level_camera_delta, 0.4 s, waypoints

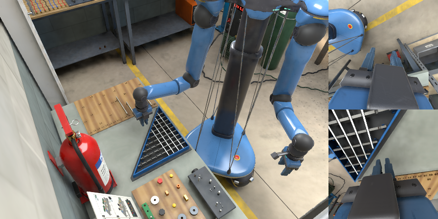R -130 1085 836, 0 100 -1, -86 0 -51, 13. L 554 1077 546, 0 100 0, -10 0 -100, 46. Base. Camera 1154, -1 76 65, 100 2 0

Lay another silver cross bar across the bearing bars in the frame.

R404499611501500500500 L500500500 B500500500
